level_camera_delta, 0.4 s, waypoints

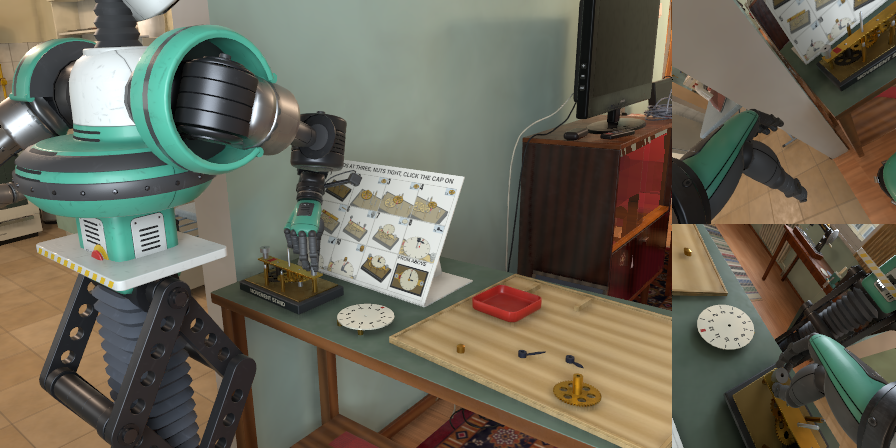R -73 471 1263, 1 100 0, -23 0 -97, 21, tips 14 28 124, 24 64 125, 7 64 126, -10 43 56, -22 42 51. L -455 449 1377, 0 100 0, -68 0 -73, 96, tips 15 12 123, 21 -106 124, 4 -106 125, -13 -107 122, -28 -104 102. Base. Camera 1390, -1 29 96, 100 5 0

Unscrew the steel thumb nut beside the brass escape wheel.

R501501499501598500514t501494500i500508500m500509499r500498506l501497506 L500500500 B500500500
